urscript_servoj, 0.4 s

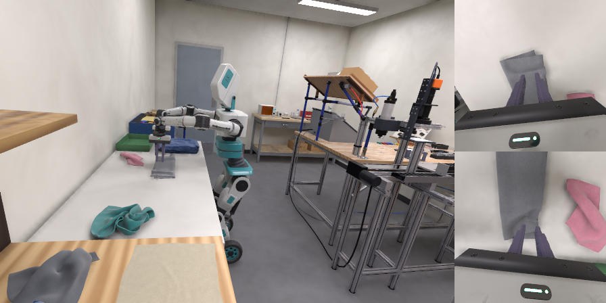R joints 98 7 -100 59 -79 87 -34, 561 -38 927, 0 0 -100, 100 -8 0, 26. L joints 107 39 -111 80 104 -82 -57, 542 259 927, 0 0 -100, 100 -8 0, 26. Torso joints 333. Base. Camera 397 1733 1455, -19 -94 -29, -98 17 9
servoj([1.7125, 0.1224, -1.7381, 1.0329, -1.3731, 1.5156, -0.6010]) # right
rq_move(203) # right
servoj([1.8589, 0.6848, -1.9426, 1.3962, 1.8212, -1.4333, -1.0002]) # left
rq_move(203) # left
set_torso([0.333])
set_base([0.000, 0.000, 0.0000])

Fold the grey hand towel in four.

servoj([1.7107, 0.1329, -1.7500, 1.0270, -1.3690, 1.5071, -0.4057]) # right
servoj([1.8364, 0.6773, -1.9301, 1.3586, 1.8123, -1.4369, -1.2785]) # left
set_torso([0.334])
